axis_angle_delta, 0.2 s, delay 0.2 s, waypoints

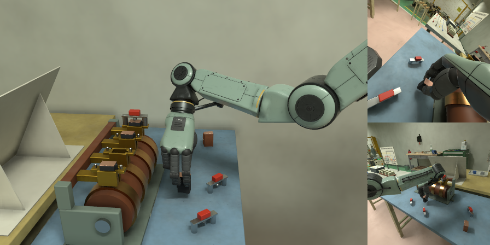R 594 -194 872, 0 0 -100, 15 99 0, 15, tips 20 39 148, 31 73 150, 8 73 150, -13 51 67. Base. Camera 528 546 1332, 8 -92 -38, -100 -8 -1

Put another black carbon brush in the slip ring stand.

position: -0.1 0.1 2.4; rotation: 0.00 0.00 -1.00 15.5; gripper: 0.1; thumb: 0.1 1.5 -0.4; index: -0.1 -0.7 -0.2; middle: 0.0 -0.6 -0.2; ring: 0.0 -0.1 0.1
